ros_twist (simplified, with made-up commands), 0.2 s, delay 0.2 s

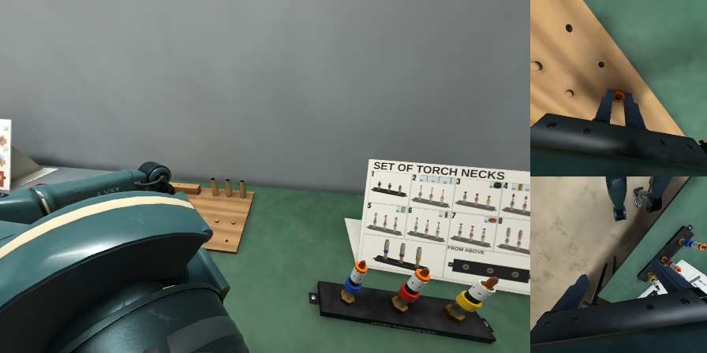R 300 -185 341, 0 0 -100, 0 100 0, 110. L 130 576 26, 0 0 -100, -98 18 0, 20. Base. Head 50 32. Camera 87 68 488, 55 65 -53, 77 -64 0

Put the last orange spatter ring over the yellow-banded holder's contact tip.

right_twist: {linear: {x: 0.000, y: 0.000, z: 0.000}, angular: {x: 0.00, y: 0.00, z: 0.00}}
right_gripper: {position: 0.110}
left_twist: {linear: {x: 0.000, y: 0.001, z: 0.086}, angular: {x: 0.00, y: 0.00, z: 0.00}}
left_gripper: {position: 0.009}
cmd_vel: {linear: {x: 0.000, y: 0.000}, angular: {z: 0.00}}
head: {pan: 0.00, tilt: 0.00}
